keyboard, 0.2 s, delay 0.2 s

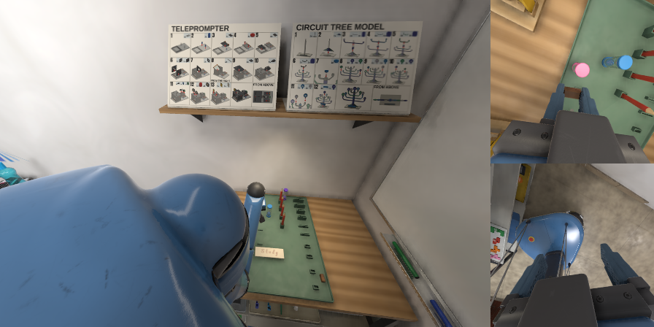R 278 762 -176, 0 100 0, 50 0 -87, 94. L 50 702 551, 2 97 26, 100 -3 6, 28. Base. Head 60 35. Camera 1610, 0 57 82, 100 0 0

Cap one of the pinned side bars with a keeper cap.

L> a28 r4 w19 q8 l1 x27
